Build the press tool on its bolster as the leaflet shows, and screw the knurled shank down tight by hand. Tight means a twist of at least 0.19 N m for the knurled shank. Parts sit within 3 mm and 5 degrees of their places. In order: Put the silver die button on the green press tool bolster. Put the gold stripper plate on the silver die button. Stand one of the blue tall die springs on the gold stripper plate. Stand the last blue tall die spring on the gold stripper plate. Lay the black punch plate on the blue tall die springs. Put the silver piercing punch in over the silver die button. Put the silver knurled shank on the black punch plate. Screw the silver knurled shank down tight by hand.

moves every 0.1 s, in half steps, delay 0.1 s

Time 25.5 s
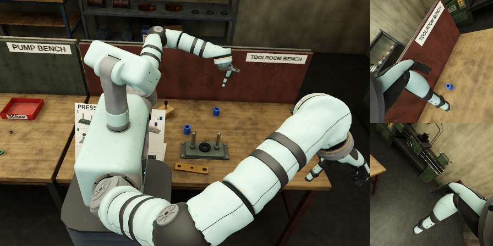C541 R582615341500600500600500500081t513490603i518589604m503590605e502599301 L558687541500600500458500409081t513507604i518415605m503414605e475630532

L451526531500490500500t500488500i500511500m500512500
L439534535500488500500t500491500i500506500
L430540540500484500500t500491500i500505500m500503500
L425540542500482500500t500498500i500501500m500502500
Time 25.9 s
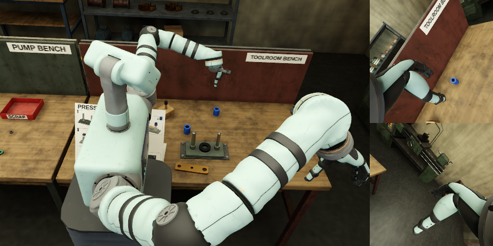C541 R582615341500600500600500500081t513490603i518589604m503590605e502599301 L547694549500600500466500406054t513494605i518427606m504427605e468631533

L421538543500480500500
L417536540500480500500t500486498i500509499m500506499
L416536538501482502500t500499500i500501500m500502500
L416534534501480502500t500494500i500504500m500503500e460502492
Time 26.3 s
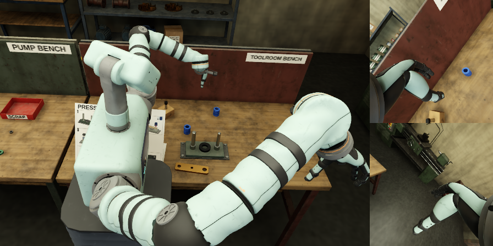C541 R582615341500600500600500500081t513490603i518589604m503590605e502599301 L530703559500600500480500402042t513486604i518433605m504431605e457630533

L413534533500478500500t500505500i500498500m500500501e457506491
L411532532500478500500
L409530529500478500500i500499500
L408526527500478500500t500502500
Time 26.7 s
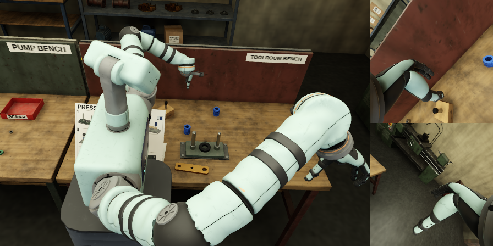C541 R582615341500600500600500500081t513490603i518589604m503590605e503599301 L511712567500600500496500400045t513489604i518431605m504431606e447631531

L407522525500478500500e472486486
L405522522501476502500e481478485
L404520520501476502500e488476486
L405520517500476500500e495474487
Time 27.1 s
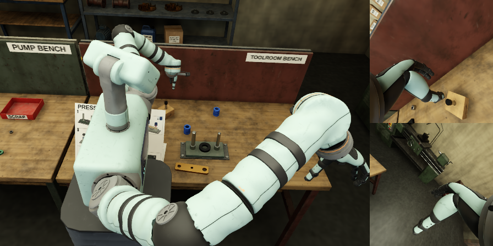C541 R582615341500600500600500500081t513490603i518589604m503590605e503599301 L490718574500600500514500401046t513490604i518431605m504431606e440628528

L407518516500476500500e501476490
L403518518501474502500e508480494
L400518517501474502500e514482497
L404518515500474500500e517488502
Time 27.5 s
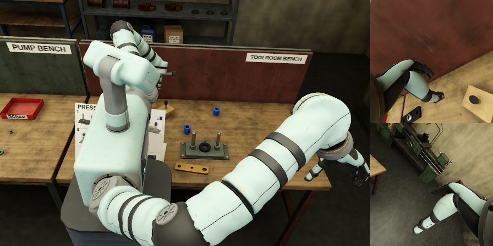C541 R582615341500600500600500500081t513490603i518589604m503590605e503599301 L469723579500600500533500406046t513490604i518431605m504431606e440623525

L408520515500474500500e527494508
L409526513501474502500e533504514
L408530511501474502500e538516520
L409534513500474500500e548526526
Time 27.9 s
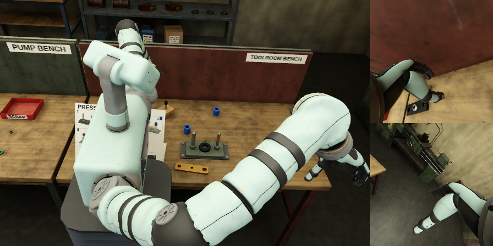C541 R581615341500600500600500500081t513490603i518589604m503590605e503599301 L448729583500600500551500414046t513490604i518431605m504431606e446622527

L412538513500474500500e556542531
L414540512501472502500e556558533
L415544511501472502500
L428540509501476502500
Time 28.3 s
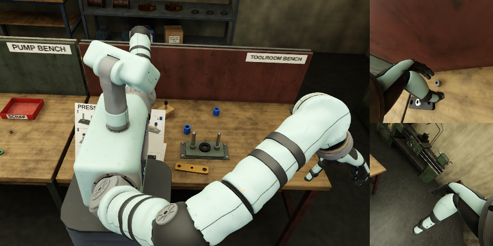C541 R582615341500600500600500500081t513490603i518589604m503590605e503599301 L429739587500600500568499427046t513490604i518431605m504431606e458630533

L442532506501482502500e516564517
Re501500502 L457524505501486502500e505550509
Re498500501 L470518503501490502500e498536505
L485508501500494500500
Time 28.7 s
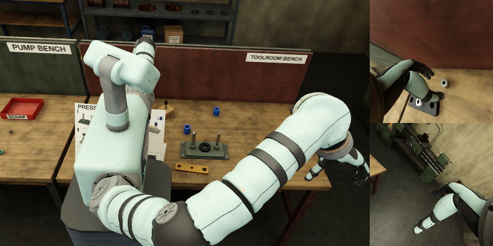C541 R581615341500600500600500500081t513490603i518589604m503590605e503599301 L417746589500600500577500437046t513490604i518431605m504431606e462644537

hold
hold
hold
L498500501
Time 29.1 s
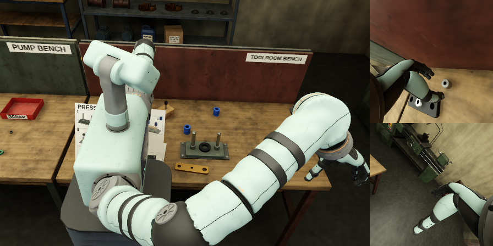C541 R581615341500600500600500500081t513490603i518589604m503590605e502599301 L416747589500600500578500438046t513490604i518431605m504431606e461646537

L495504503
L490508507
L489512508
L489516508500500500500
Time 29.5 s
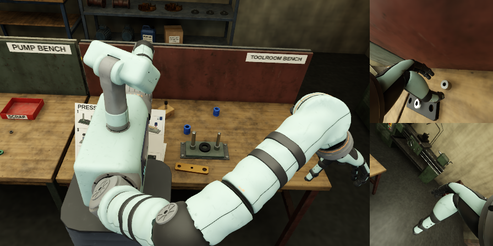C541 R582615341500600500600500500081t513490603i518589604m503590605e502599301 L415749591500600500578500438046t513490604i518431605m504431606e460648537

L489520508
L490524507
L494526506
L496528502
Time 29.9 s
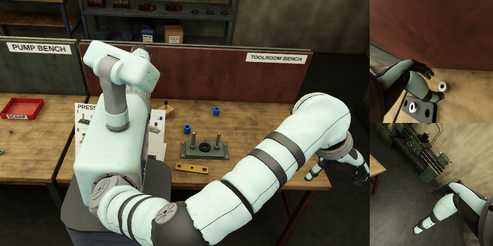C541 R581615341500600500600500500081t513490603i518589604m503590605e502599301 L413755593500600500578500438046t513490604i518431605m504431606e456654538

L498526501
L500522500
L500518500
L499514498
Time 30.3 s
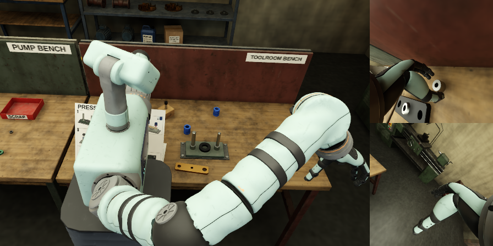C541 R581615341500600500600500500081t513490603i518589604m503590605e502599301 L413761593500600500578500438046t513490604i518431605m504431606e455660537

L499508498
hold
hold
hold
Lt500494500i500505500m500506499
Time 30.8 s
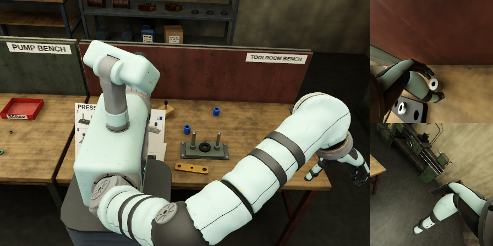C541 R581615341500600500600500500081t513490603i518589604m503590605e502599301 L413763593500600500578500438046t513490604i518431605m504431606e454663537

hold
Li500505500m500506500
Lt500496500i500505500m500505500
Lt500497500i500505500m500505500
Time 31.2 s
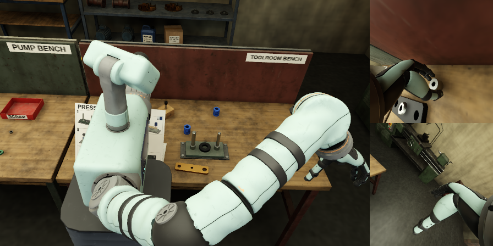C541 R581615341500600500600500500081t513490603i518589604m503590605e502599301 L413763593500600500578500438035t513485604i518437605m504437605e454663537

Lt500497500i500505500m500505500
Lt500496500i500505500m500505500
Lt500496500i500505500m500505500
Lt500496500i500506500m500505500
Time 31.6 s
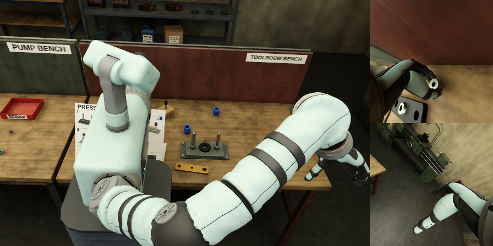C541 R581615341500600500600500500081t513490603i518589604m503590605e502599301 L413763593500600500578500438025t513481604i518443605m504443605e454663537

Lt500501500i500504500m500500499
Lt500494499i500504499m500502499
Lt501487497i500506497m500503498
Lt501484496i500507497m500504499
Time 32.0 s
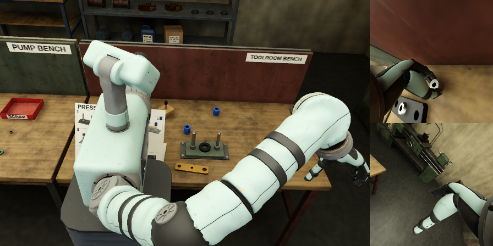C541 R581615341500600500600500500081t513490603i518589604m503590605e502599301 L413763593500600500578500438023t513481604i518446606m504445605e454663537

Lt501488497i500506498
Li499507498m500504499
Lm500505499
hold
hold
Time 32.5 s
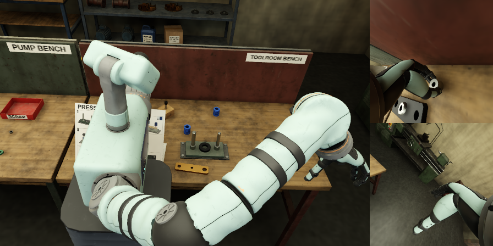C541 R581615341500600500600500500081t513490603i518589604m503590605e502599301 L413763593500600500578500438022t513479604i518445605m503445605e454663537

hold
hold
Le490496499
hold
L499486498e487486500
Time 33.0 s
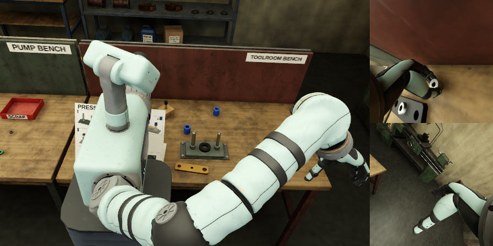C541 R582615341500600500600500500081t513490603i518589604m503590605e502599301 L413763593500600500578500438022t513479604i517445605m503445605e454663537

L501472497500502500500
L505456493500504500500
L510444490500504500500t500488497i500508498
L524434485500508500500t500486497i500509498m501505498
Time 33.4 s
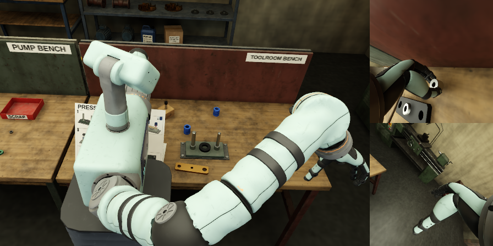C541 R581615341500600500600500499081t513490603i518589604m503590605e502599301 L413758593500600500577500437022t513479604i517445605m503445606e454657537

L537428480500512500500t500485496i500510497m501506497
L551434477500514500500t501484496
L562442476499516498500
L567450477499516498500m500506498
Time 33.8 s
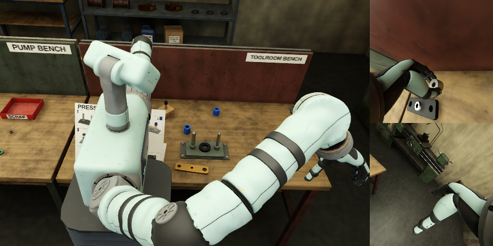C541 R582615341500600500600500499081t513490603i518589604m503590605e502599301 L421744590499600501572501430021t512479604i518446605m504445605e459641536

L572458477500516500500
L577462479499516498500
L578466481497516499500
L580470480498516501500
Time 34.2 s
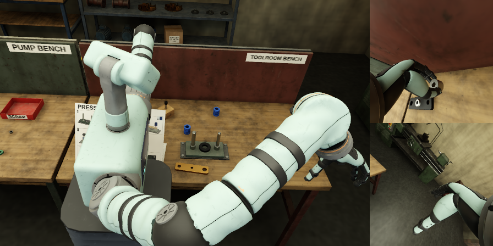C541 R582615341500600500600500500081t513490603i518589604m503590605e502599302 L437734585500600501563501422021t512479604i518446605m504445605e463627532

L579472478500516500500
L578478476499516498500e500472487
L580482475499518498500
L581486477499518498500
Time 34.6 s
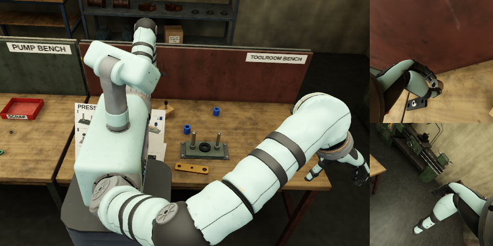C541 R582615341500600500600500500081t513490603i518589604m503590605e502599301 L455729580499600500552501415021t512479604i518446605m504445605e464619528

L581486477499516498500
L580488475500516500500
L577488474500518500500t503484495
L578486472499516498500
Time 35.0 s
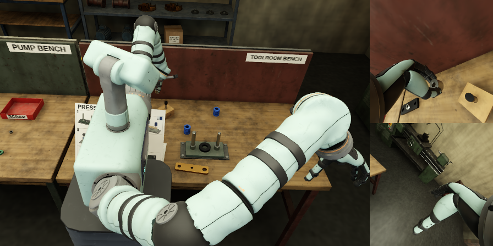C541 R582615341500600500600500500081t513490603i518589604m503590605e502599301 L474727575499600500541501409021t512479604i518446605m504445605e465617527

L579486469499516498500
L576488468500516500500
L575490466499516498500
L575490466499516498500
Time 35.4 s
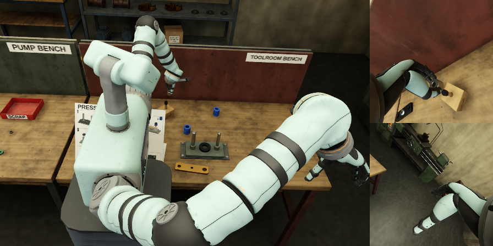C541 R582615341500600500600500500081t513490603i518589604m503590605e502599301 L491725568499600500529501404021t514479604i518446605m504445605e466617527

L577488466500516500500
L573492458500514500500
L570494453501514497500
L567496448499514498500
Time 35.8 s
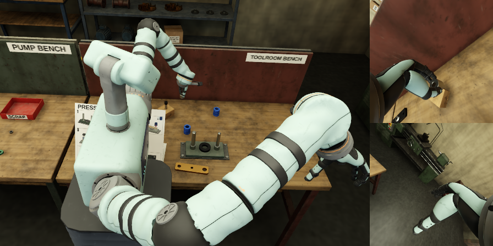C541 R582615341500600500600500500081t513490603i518589604m503590605e502599301 L508723560499600500517500402021t514479604i518446605m504445605e467621529

L565498443499512498500t500484496i499510497
L559498441499512498500
L555498438500512500500
L553500433500510500500
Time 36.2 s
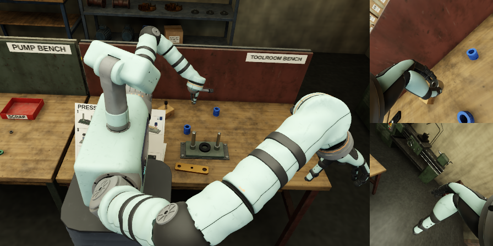C541 R582615341500600500600500500081t513490603i518589604m503590605e502599301 L523723547500600500508500400021t514479604i518446605m504445605e468632533

L550500432499508498500e527574513
L543502427500508500500
L535502418500506500500
L523506415e554530496
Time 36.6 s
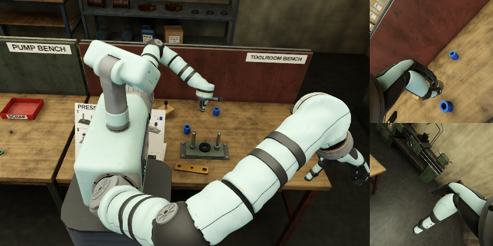C541 R582615341500600500600500500081t513490603i518589604m503590605e502599301 L534724532499600500501500400021t513479604i518446605m504445605e473648537

Re499496498 L509510416e567496489
Re498498501 L503516417e573490484
L502522419e577498479
L502524431500502500500e571506476
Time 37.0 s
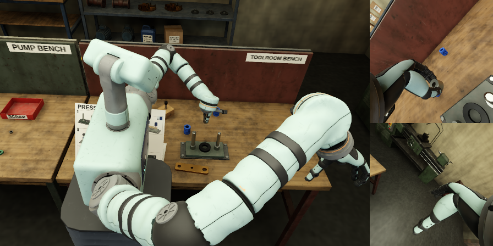C541 R582615341500600500600500500081t513490603i518589604m503590605e502598301 L537728513500600500500500400021t513479604i518446605m504445605e487651534

L499524444e557510479
L498518458e542510482
L497512470e531508486
L499504482
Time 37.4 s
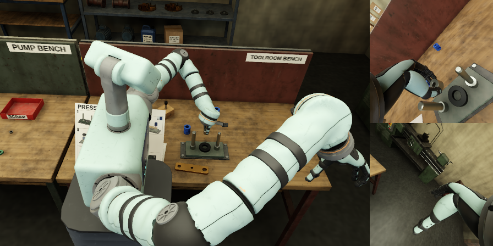C541 R582615341500600500600500500081t513490603i518589604m503590605e502599301 L537733500500600501499501400021t513479604i518446605m504445605e500653529

L499500494
L497498499
hold
hold
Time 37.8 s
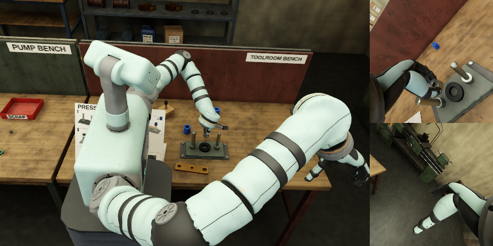C541 R582615341500600500600500500081t513490603i518589604m503590605e502599301 L537734498500600500499500400021t513479604i518446605m504445605e502654528

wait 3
L498498501
hold
hold
L499498498
L499502498
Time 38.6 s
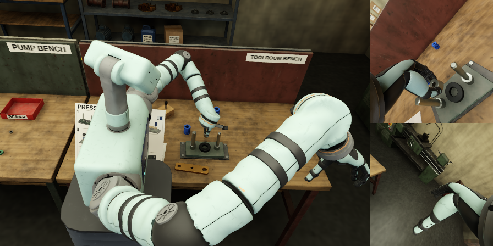C541 R582615341500600500600500500081t513490603i518589604m503590605e502599301 L537735499500600500499500400021t513479604i518446605m504445605e502654528

L497508499
L497514499498500501500
L497520499
L499524498
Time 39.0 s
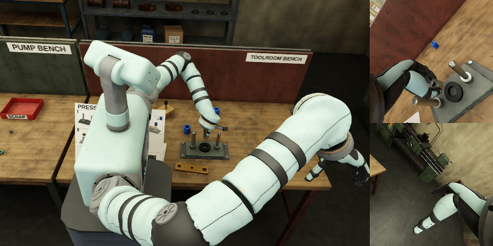C541 R582615341500600500600500500081t513490603i518589604m503590605e502599301 L537737499499600500499500400021t513479604i518446605m504445605e502655527

L502522499498500501500
L499522498
L499524498
L499524498498500501500
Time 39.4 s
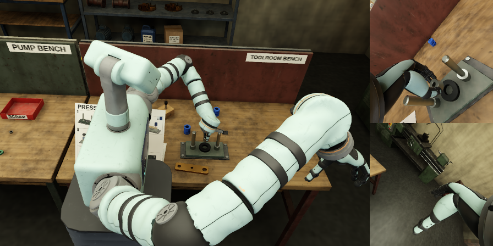C541 R582615341500600500600500500081t513490603i518589604m503590605e502599301 L537743498498600499499499400021t513479604i518446605m504445605e503659526

L497522499
L497522499
L500518500500500500500e511510492
L500514500499500503500e514500492
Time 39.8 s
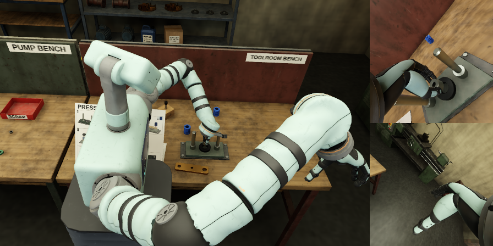C541 R582615341500600500600500500081t513490603i518589604m503590605e502599301 L537749498498600498499498400021t513479604i518446605m504445605e504663526

L499510498e511500494
L497506499e507500496
L497500499
hold
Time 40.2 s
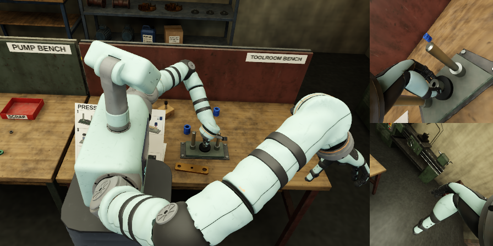C541 R582615341500600500600500500081t513490603i518589604m503590605e502599301 L537753498496600498499497400021t513479604i518446605m504445605e507663524

hold
hold
hold
L497498499e505494497
L497500499e509494495
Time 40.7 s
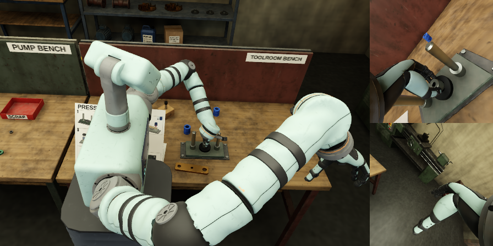C541 R582615341500600500600500500081t513490603i518589604m503590605e502599302 L537753498496600497499497400021t513479604i518446605m504445605e507663524

L497502499e509496495
L499504498e507500496
L498504501
L496504502
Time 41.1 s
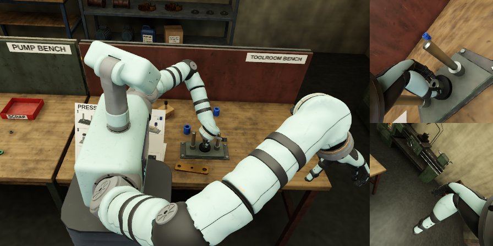C541 R582615341500600500600500500081t513490603i518589604m503590605e502599301 L537754498496600497499497400021t513479604i518446605m504445605e508662523

L497504499
L499504498
hold
L497500499
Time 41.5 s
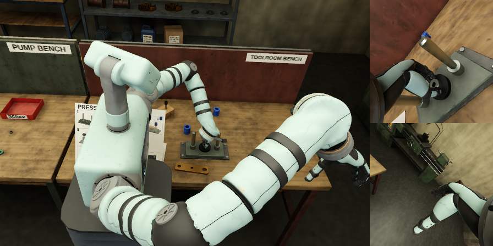C541 R582615341500600500600500500081t513490603i518589604m503590605e502599301 L537756498496600497499497400021t513479604i518446605m504445605e509663523

hold
hold
L499496498
hold
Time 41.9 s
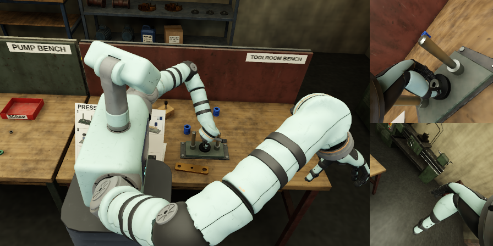C541 R582615341500600500600500500081t513490603i518589604m503590605e502599301 L537756498496600497499497400021t513479604i518446605m504445605e509664523

hold
Lt501488497i499507498m500505499
Lt500496499i500502499m500502499
Lt500501500i500499500m500499500
Lt500501500i500499500m500499500
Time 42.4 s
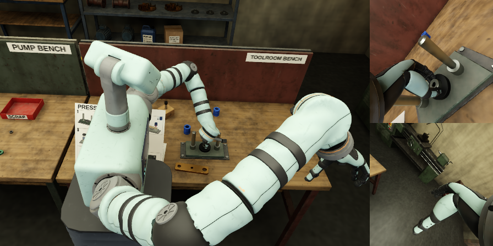C541 R582615341500600500600500500081t513490603i518589604m503590605e502599301 L537756498496600497499497400022t513479604i518445605m503445605e509664523

Lt500502500i500498500m500498500
Lt500502500i500498500m500498500
Lt500505500i500494500m500494500
Lt500504500i500494500m500494500
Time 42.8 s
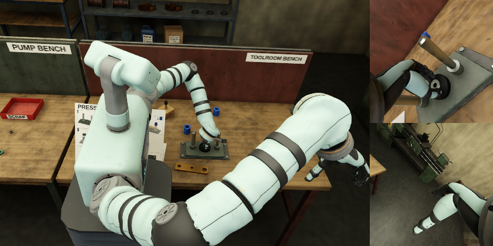C541 R582615341500600500600500500081t513490603i518589604m503590605e502599301 L537756498496600497499497400026t513482604i518443605m503442605e509664523

Lt500502500i500495500
hold
hold
hold
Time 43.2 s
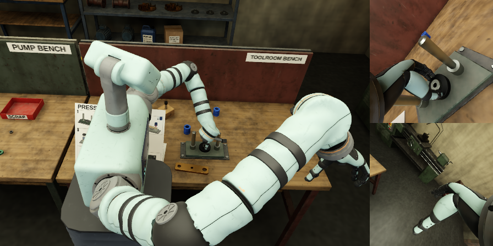C541 R582615341500600500600500500081t513490603i518589604m503590605e502599301 L537756498496600497499497400036t513485604i518437605m503437605e509664523

hold
L497492499501500497500t500505500i500494500m500495500
L497484499t500511500i500489500m500489500e503484501
L496476497503500496500t500512500i500488500m500488500e506478499
L496474493504500495500e511482494
L496480480e522484486
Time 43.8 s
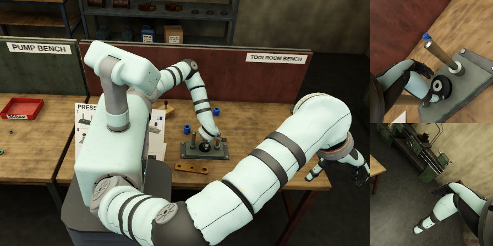C541 R582615341500600500600500500081t513490603i518589604m503590605e502599301 L537753498498600498499498400054t513494605i518427605m503427606e509661523

L495486466502502499500e532488478
L496492459e536494474
L496496459500502500500e537494471
L493498458500504500500e536496469
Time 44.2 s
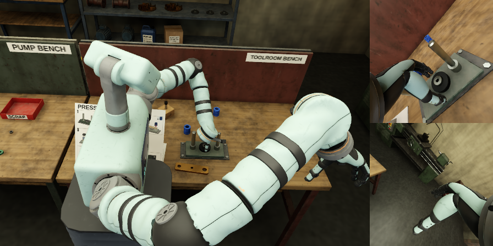C541 R582615341500600500600500499081t513490603i518589604m503590605e502599302 L536750492500600500498500400062t513498604i518424605m503424606e515658518

L493496458500504500500e537496464
L492496459500504500500
L488496461500506500500
L481500465500506500500e523506474
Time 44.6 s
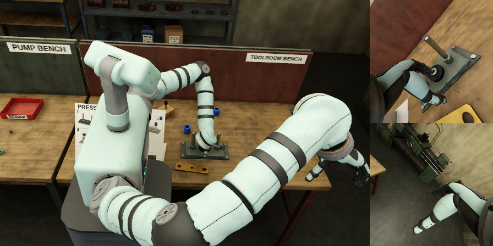C541 R582615341500600500600500500081t513490603i518589604m503590605e502599301 L535750483500600500495500400062t513498604i518424605m503424606e522657511

L474504469498506501500e523502472
L471506472498506501500
L468508474498506501500
L466510475498504501500
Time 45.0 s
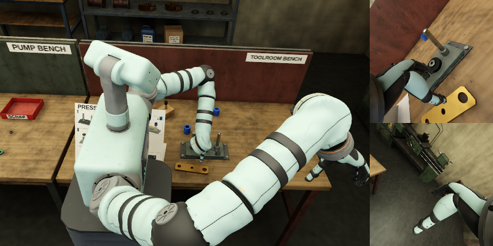C541 R582615341500600500600500500081t513490603i518589604m503590605e502599301 L530751476500600500490500401062t513498604i518424605m503424606e527659506

L466514475498504501500
L468516479500504500500e515522474
L471518479e519520467
L478526485e513524473
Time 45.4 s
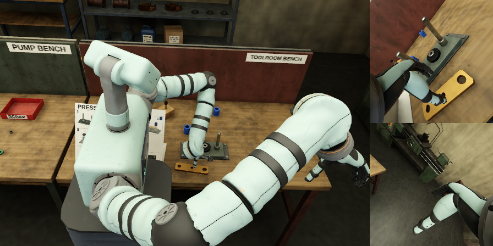C541 R582615341500600500600500500081t513490603i518589604m503590605e502599301 L523755471500600499486499401062t513498604i518424605m503424606e529664501

L487532489498502501500
L493530495
L496526500
L496518502
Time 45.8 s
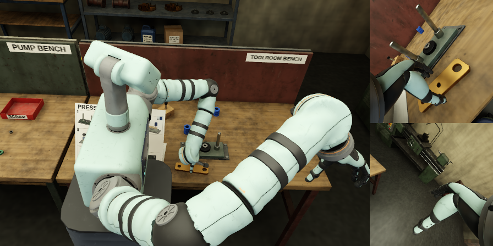C541 R582615341500600500600500500081t513490603i518589604m503590605e502599301 L520762468499600498485498401062t513498604i518424605m503424605e531670496

L498512501
hold
L499500498
hold
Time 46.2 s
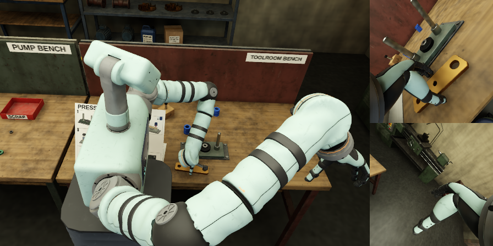C541 R582615341500600500600500500081t513490603i518589604m503590605e502599301 L519765468499600498485498401062t513498604i518424605m503424606e530672496

L498498501
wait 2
Lt500494500i500505500m500505500
hold
L498500501i500505500m500505500
